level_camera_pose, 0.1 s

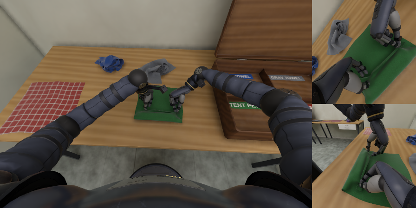R 104 594 334, -5 81 -59, -99 2 12, 0, tips 13 39 125, 17 49 125, 6 45 63, -10 43 56, -22 42 51. L -48 576 348, -12 92 -37, -28 -39 -88, 18, tips 15 -30 124, 24 -63 125, 6 -63 125, -10 -40 66, -22 -39 60. Base. Head 0 58. Camera 620, 0 85 53, 100 0 0
R526649334495581441401502512000t500500500i500500500m500500500r500500500l500500500 L488644337488592463472461412018t500500500i500500500m500500500r500500500l500500500 B500500500 E500500

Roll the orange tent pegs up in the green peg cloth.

Rt503522492i503482492r500501500 L487641336491595471470470409019m500499500r500500499
